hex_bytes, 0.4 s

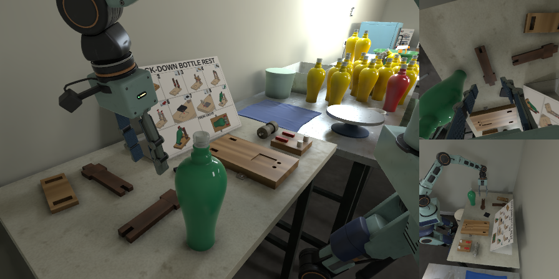R -120 264 443, 14 97 19, -79 -1 61, 64. Base. Camera 420, 1 45 89, 100 -2 0

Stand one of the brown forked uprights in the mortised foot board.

9A77DEAEE7ED5FB7A0894800800800
